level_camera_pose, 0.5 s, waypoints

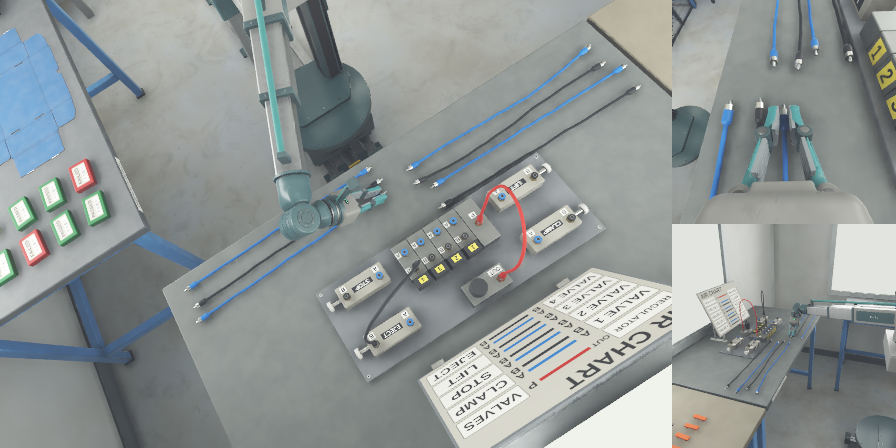R -97 1047 422, 69 57 44, 54 0 -84, 12. Base. Camera 1066, -18 93 32, 98 19 0
R476762356569557544554500416012 B500500500

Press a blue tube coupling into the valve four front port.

R476758355567560544556498417000
